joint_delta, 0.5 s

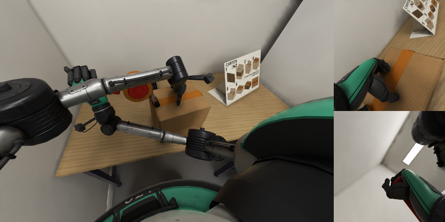R joints 35 2 -59 79 51 65 -69, 513 100 1219, 91 1 42, -41 16 90, 0, tips 37 64 103, 20 35 73, 6 33 73, -9 34 70, -23 38 54. L joints 86 -9 -93 76 53 -66 60, 435 -249 1037, 1 0 -100, -84 54 -1, 76, tips 15 -1 124, 21 -92 125, 4 -91 124, -13 -93 122, -28 -94 107. Torso joints 356. Base. Camera 84 -29 1410, 59 -26 -76, -39 -92 1

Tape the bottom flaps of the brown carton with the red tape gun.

R538465444415522537484500t497510494i501508481m500508481r500508477l501500500 L495497495493499504499498t500497501i500500500m501499502r500500499l500500500 T499 B500500500
